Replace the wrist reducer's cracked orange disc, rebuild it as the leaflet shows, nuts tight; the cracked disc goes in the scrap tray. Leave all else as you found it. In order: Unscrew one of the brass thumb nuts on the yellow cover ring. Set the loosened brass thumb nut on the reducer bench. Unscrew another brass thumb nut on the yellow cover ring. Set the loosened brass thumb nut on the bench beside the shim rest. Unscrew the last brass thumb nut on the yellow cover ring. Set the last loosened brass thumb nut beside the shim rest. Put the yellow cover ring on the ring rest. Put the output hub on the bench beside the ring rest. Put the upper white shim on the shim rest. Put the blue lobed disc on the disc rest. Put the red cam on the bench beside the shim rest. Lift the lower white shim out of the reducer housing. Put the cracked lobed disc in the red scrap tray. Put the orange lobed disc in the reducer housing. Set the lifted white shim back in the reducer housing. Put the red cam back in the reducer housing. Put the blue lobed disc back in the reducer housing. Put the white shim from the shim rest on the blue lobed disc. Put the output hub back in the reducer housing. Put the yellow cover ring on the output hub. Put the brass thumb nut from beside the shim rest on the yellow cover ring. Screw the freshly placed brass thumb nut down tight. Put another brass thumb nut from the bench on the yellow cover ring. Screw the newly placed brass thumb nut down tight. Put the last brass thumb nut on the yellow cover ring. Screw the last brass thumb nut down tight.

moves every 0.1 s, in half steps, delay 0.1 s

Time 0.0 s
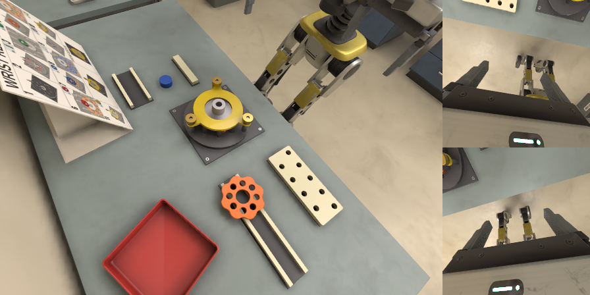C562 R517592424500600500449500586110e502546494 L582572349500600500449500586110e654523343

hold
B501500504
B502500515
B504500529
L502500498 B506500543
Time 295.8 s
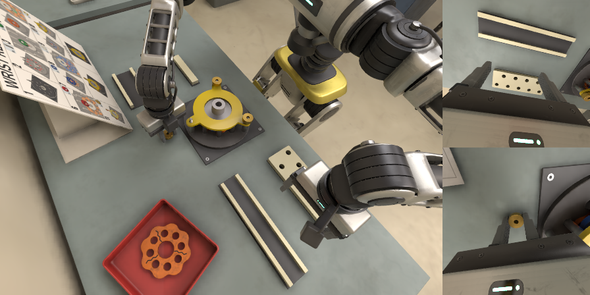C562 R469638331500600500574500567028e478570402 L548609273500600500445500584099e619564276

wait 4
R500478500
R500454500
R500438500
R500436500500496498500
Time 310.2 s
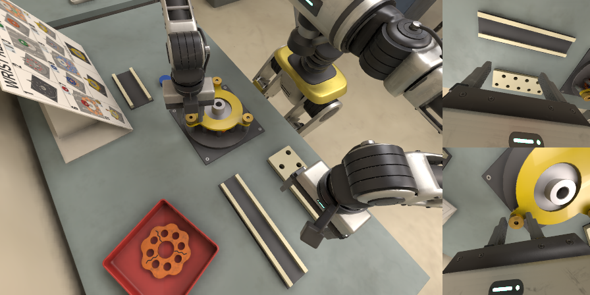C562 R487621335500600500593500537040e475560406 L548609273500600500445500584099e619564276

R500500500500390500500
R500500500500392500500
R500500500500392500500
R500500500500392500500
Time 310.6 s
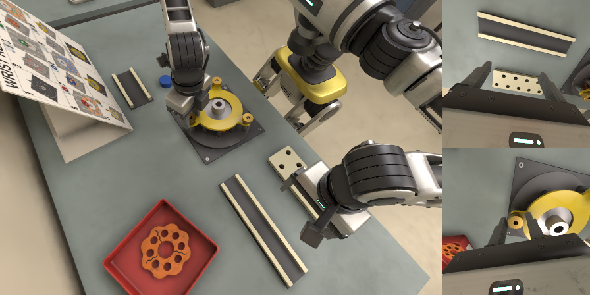C562 R487621335501600500535500594040e475561406 L548609273500600500445500584099e619564276

R500500500500392500500
R500500500502390500500
R500500500502390500500
R500500500500392500500
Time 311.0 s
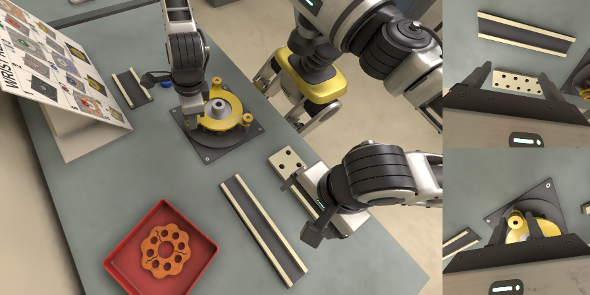C562 R487621335500600501453499588040e475562406 L548609273500600500445500584099e619564276

R500502500500394500500
R500502500500404500500
R500500500500420500500
R500500500500452500500
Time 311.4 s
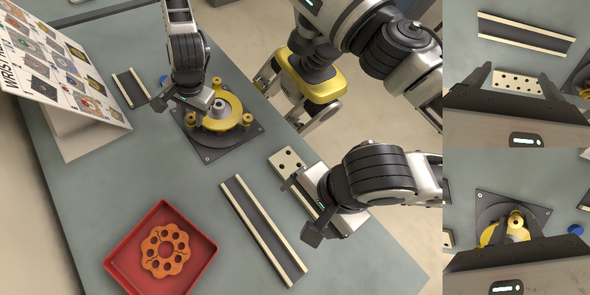C562 R487621335500600500405500532040e475563406 L548609273500600500445500584099e619564276

hold
hold
hold
R500498500500534500460
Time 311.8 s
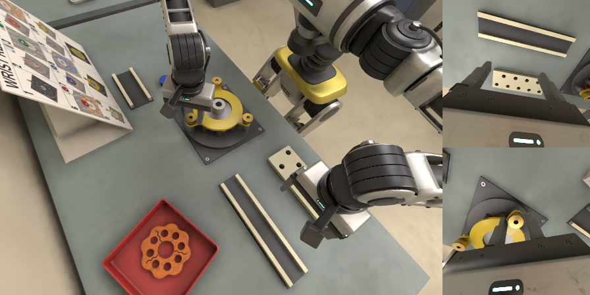C562 R487621335500600500402500519040e475563406 L548609273500600500445500584099e619564276

R500500500500570500500
R500500500500592500500e500494500
R500500500500604500500
R500500500500608500500
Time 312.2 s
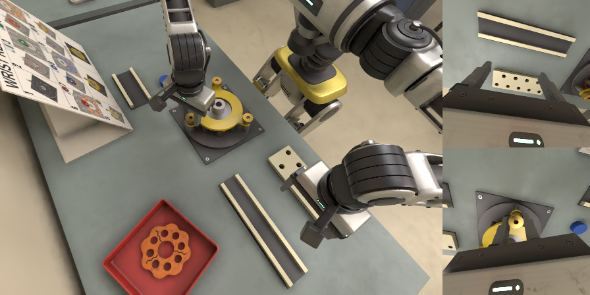C562 R487621335500600501426500567029e475562406 L548609273500600500445500584099e620563276

R498500500500608500500
R498500500500608500500
R498500502500610500500
R498500502500610500500e500490502
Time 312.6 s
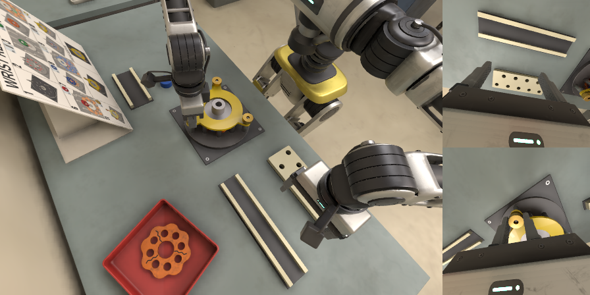C562 R487621335501600500500500600029e475562406 L548609273500600500445500584099e620563276

R498500502500610500500
R498500502500610500500
R500500502500608500500
R499500504500608500500
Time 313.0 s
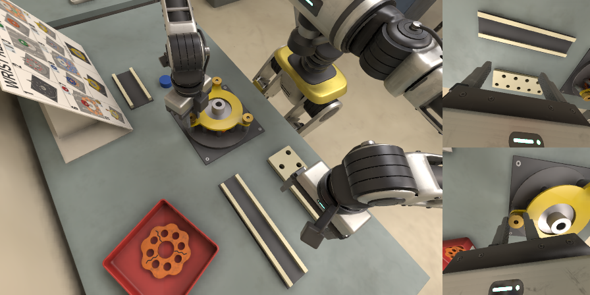C562 R487621334501600500574500567029e475560406 L548609273500600500445500584099e620564276

R499500504500610500500
R499500504500610500500
R499500504500608500500
R499500504502608500500
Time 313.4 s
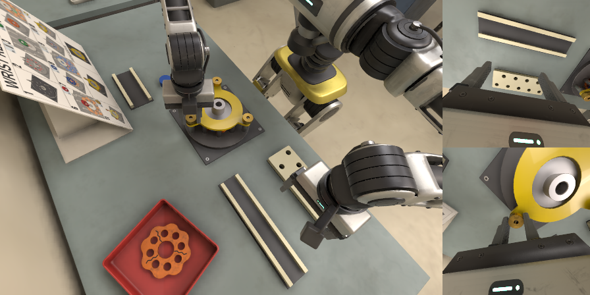C562 R487621334500600499600499490029e475559406 L548609273500600500445500584099e619564276

R501500504502610500500
R501500504500610500500
R501500504500608500500
R502500502500608500500
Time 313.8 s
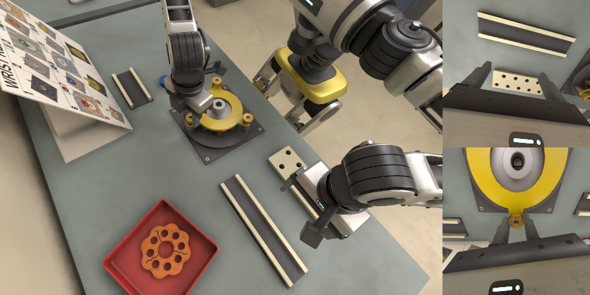C562 R486621334499600499559499420029e475558406 L548609273500600500445500584099e619564276

R502500502500608498500e503488497
R502500502500608498500
R502500502500610500500
R502500502500610500500
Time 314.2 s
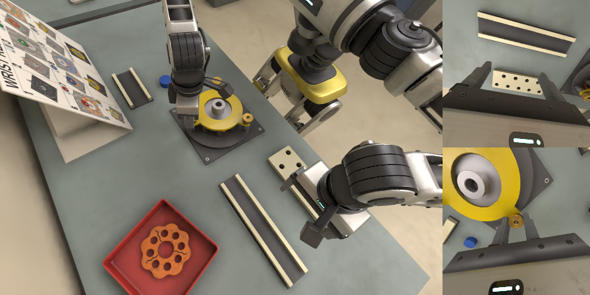C562 R486621335499600500481499402029e476555405 L548609273500600500445500584099e619564276

R502500500500606500500
R502500500500596500500
R502500500500574500511
R502500500500514500500
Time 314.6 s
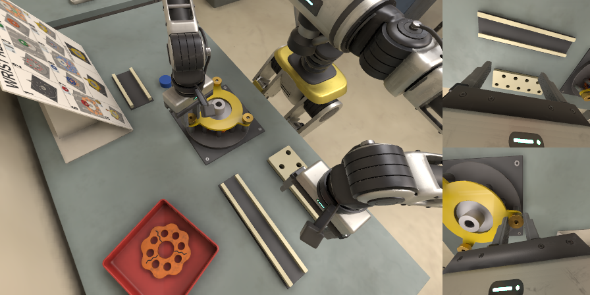C562 R486621335499600500419500442030e476554405 L548609273500600500445500584099e619564276

R500500500500450500500
R498500500500412500500
R498500500500396500500
R500500500500392500500
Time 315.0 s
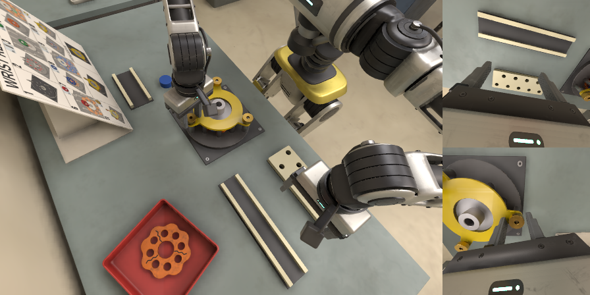C562 R486621335499600500448500415040e476555405 L548609273500600500445500584099e619564276

R500500500500392500500
R500500500500392500500
R500500500500390500500
R500500500500390500500
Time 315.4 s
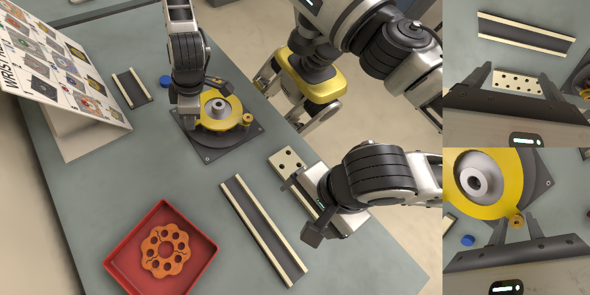C562 R486621335500600499528500404040e475557406 L548609273500600500445500584099e619564276

R500500500500392500500
R500500500500392500500
R500500500500390500500
R500500500500390500500
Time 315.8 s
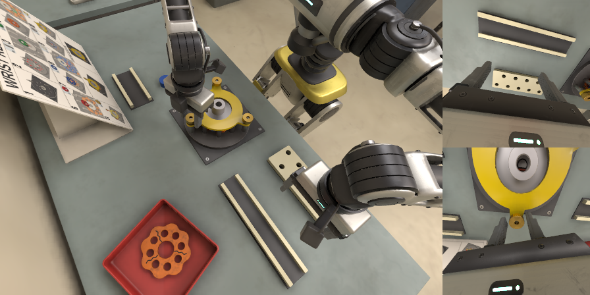C562 R487621335500600499590500457040e475559406 L548609273500600500445500584099e619564276

R500500500500392500500
R500500500500392500500
R500500500500392500500
R500500500500392500500
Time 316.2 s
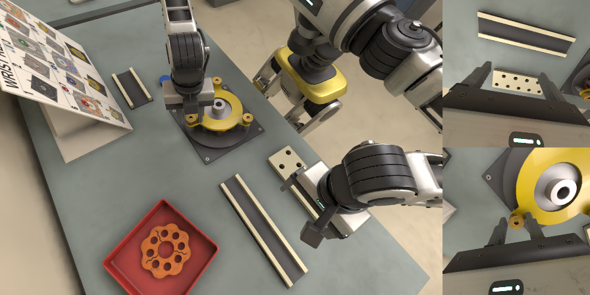C562 R487621335500600500593500538040e475560406 L548609273500600500445500584099e619564276

R500500500500392500500
R500500500500390500500
R500500500500390500500
R500500500500392500500
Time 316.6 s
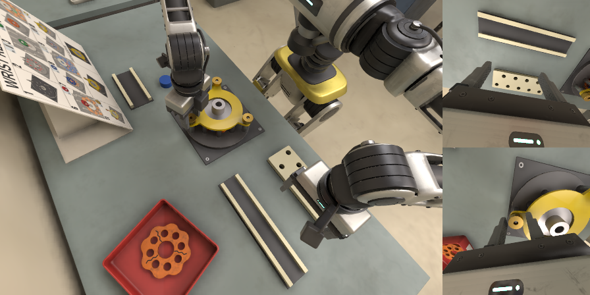C562 R487621335501600500534500594040e475561406 L548609273500600500445500584099e619564276

R500500500500392500500
R500500500500390500500
R500500500500390500500
R500500500502392500500
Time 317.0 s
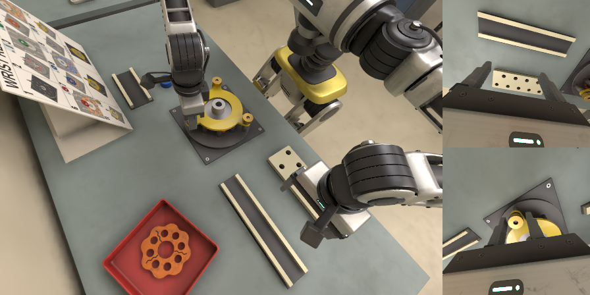C562 R486621335500600500453500588040e475562406 L548609273500600500445500584099e619564276

R500500500502394500500
R500500500500404500500
R500502500500420500500
R500500500500454500500
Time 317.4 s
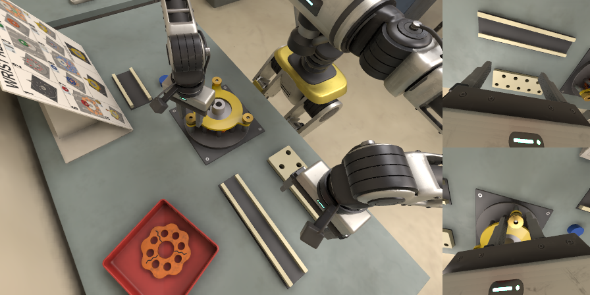C562 R486621335500600501405500532040e475563406 L548609273500600500445500584099e619564276

R500500500500484500500
hold
R500500500
R500500500500506500460
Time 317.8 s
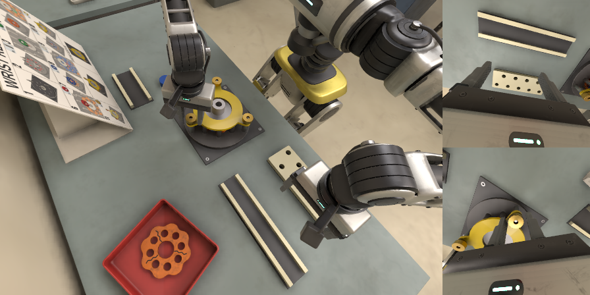C562 R486621335500600501402500518040e475563406 L548609273500600500445500584099e619564276

R500500500500534500500
R500500500500568500500
R500500500500590500500
R500500500500602500500
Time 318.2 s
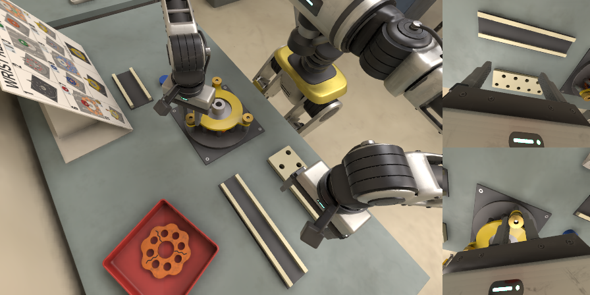C562 R487621335500600501414500551028e475563406 L548609273500600500445500584099e620564276

R500500500500608500500
R500500500500610500500e500492502
R498500502500610500500
R498500502500610500500
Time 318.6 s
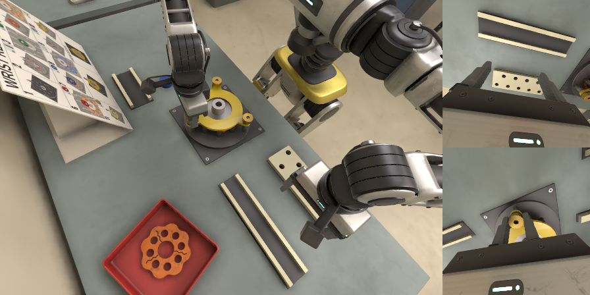C562 R487621335501600500479500598028e475561406 L548609273500600500445500584099e620563276

R498500502500610500500
R498500502500608500500
R500500502500608500500
R500500502500610500500
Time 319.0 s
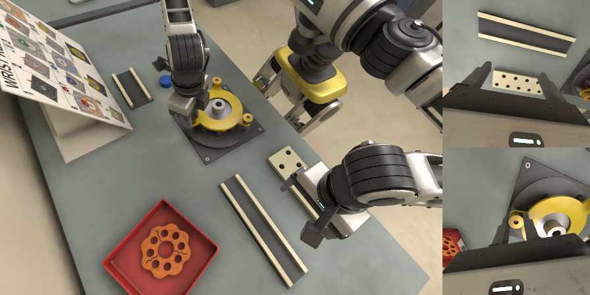C562 R487621334501600500558500581028e475561406 L548609273500600500445500584099e620563276

R499500504500610500500
R499500504500608500500e500488502
R499500504500608500500
R499500504500610500500
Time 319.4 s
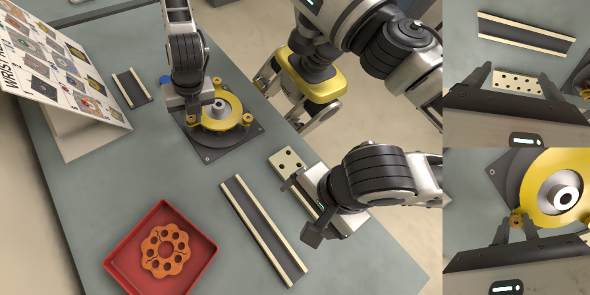C562 R487621334501600499599499511028e475559406 L548609273500600500445500584099e620564276

R499500504502610500500
R501500504502608500500
R501500504500608500500
R501500504500608500500
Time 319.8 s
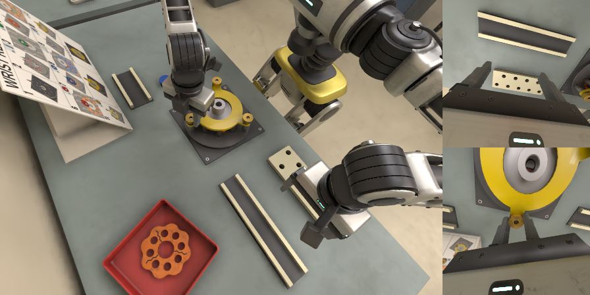C562 R486621334500600499575499434028e475558406 L548609273500600500445500584099e619564276

R502500502500610498500
R502500502500610498500
R502500502500608500500
R502500502500608500500
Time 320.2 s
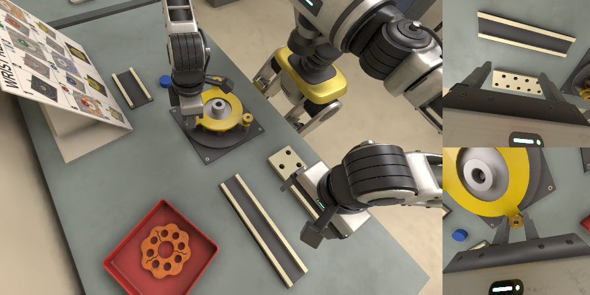C562 R486622335499600499501499400028e476557406 L548609273500600500445500584099e619564276

R502500502500608500500
R502500500500606500500
R502500500500598500500
R502500500500576500512
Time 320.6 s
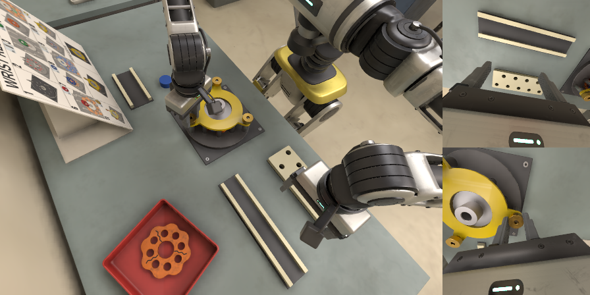C562 R486622335499600500428500430028e476555405 L548609273500600500445500584099e619564276

R502500500500512500500
R500500500500448500500
R498500500500412500500
R498500500500398500500
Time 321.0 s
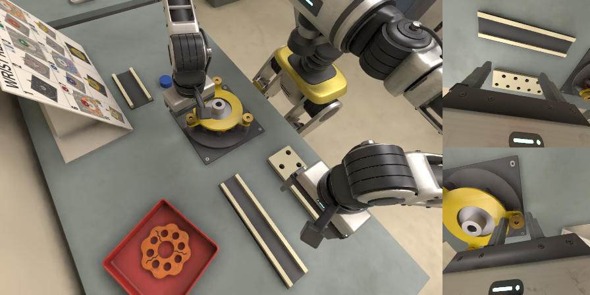C562 R487622335499600500432500426040e476556405 L548609273500600500445500584099e619564276

R500500500500392500500
R502500500500392500500
R500500500500392500500
R500500500500390500500
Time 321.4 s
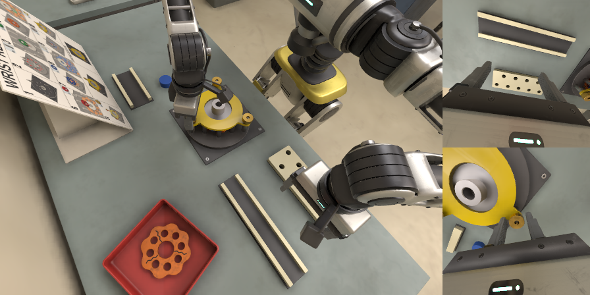C562 R487622335499600500507500400040e475557406 L548609273500600500445500584099e619564276

R500500500500390500500
R500500500500392500500
R500500500500392500500
R500500500500390500500
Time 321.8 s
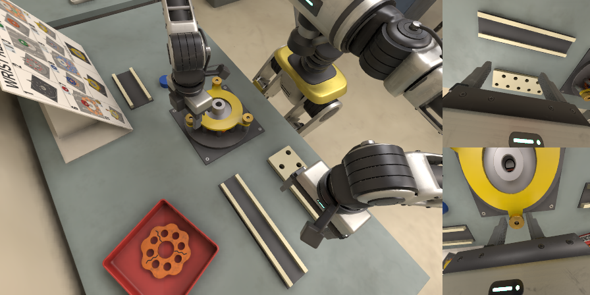C562 R487622335500600499579500439040e475559406 L548609273500600500445500584099e619564276

R500500500500390500500
R500500500500392500500
R500500500500392500500
R500500500500392500500
